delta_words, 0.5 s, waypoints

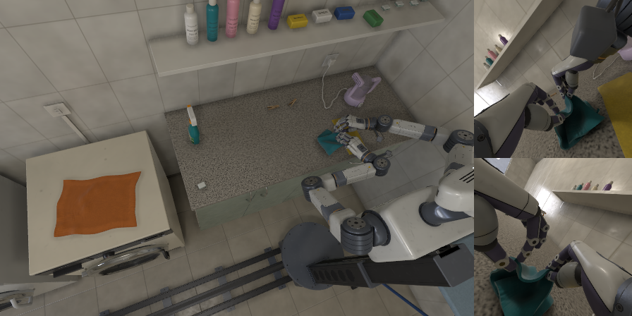R 651 1102 705, -57 82 0, -81 -56 20, 0, tips 15 39 125, 22 52 126, 4 53 126, -12 47 122, -28 49 109. L 664 1088 621, -30 83 47, 46 56 -69, 22, tips 25 -35 126, 21 -51 123, 4 -93 126, -12 -94 122, -28 -95 107. Base. Camera 1196, 9 90 42, 100 -10 0

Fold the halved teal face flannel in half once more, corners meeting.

R up 11 near 18 ccw 5t505536482i497479491m501490495r500500500l500500500 L right 8 up 2 near 9 cw 4 close 15t500497499i500504499m500500500r500500500l500500500
